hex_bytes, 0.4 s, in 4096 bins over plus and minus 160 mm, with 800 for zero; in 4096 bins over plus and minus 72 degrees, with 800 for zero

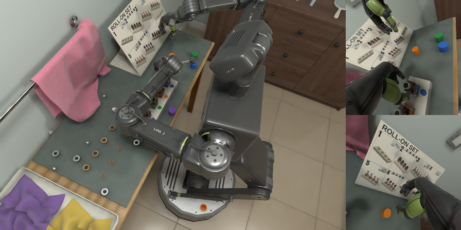R 26 853 941, 0 100 -1, -77 1 64, 33, tips 15 23 124, 23 71 125, 6 71 125, -10 41 66, -21 39 60. L 24 946 758, 0 100 0, 35 0 -94, 23, tips 15 -20 125, 15 -74 125, 7 -43 74, -10 -40 65, -21 -39 60. Base. Camera 1836, 5 87 49, 100 -6 0

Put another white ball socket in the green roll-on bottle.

800800800800800800A828008008008008008008008008008008008008008008007FD7FF6FC800800800C34800800800800800800800800800800800800800800800800800800
